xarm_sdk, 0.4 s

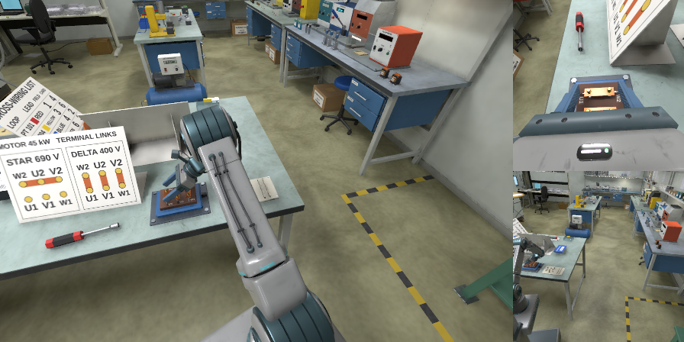R 670 92 79, 20 78 -59, 97 -24 0, 70. Base. Camera -5 108 723, 63 -38 -68, -51 -86 0
arm.set_servo_cartesian([670.2, 92.5, 78.9, 179.8, -53.9, 76.1])
arm.set_gripper_position(539)
base.move(0.0, 0.0, 0.0)

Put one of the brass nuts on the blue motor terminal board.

arm.set_servo_cartesian([656.0, 40.8, 93.6, 179.7, -45.4, 96.1])
base.move(-0.1, 0.0, 0.0)
